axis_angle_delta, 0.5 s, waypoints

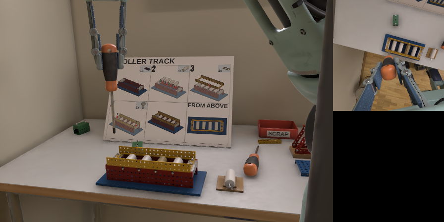R 440 262 296, 6 3 -100, 6 -100 -2, 31. Base. Camera -208 274 347, 95 -19 -26, -21 -98 -3

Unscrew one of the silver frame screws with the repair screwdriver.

position: -3.3 -6.7 0.0; rotation: 0.03 -0.05 -1.00 52.2; gripper: 2.2
base: 0.0 0.0 0.0
